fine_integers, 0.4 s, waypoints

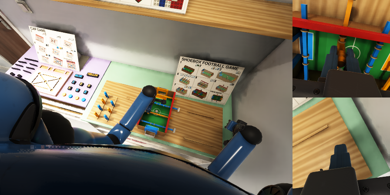R 429 -383 196, 47 -16 -87, -31 -95 1, 0. L 436 101 108, 0 0 -100, 100 -2 0, 17. Base. Camera 93 18 923, 46 13 -88, 28 -96 0
42895,-38259,19621,29182,-4591,7774,0,43564,10081,10837,-22443,-21963,64,1703,0,0,0

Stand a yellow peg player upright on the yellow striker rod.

42904,-38256,19619,29182,-4590,7773,12,43569,9828,8071,-22478,-21995,68,0,14,15,2
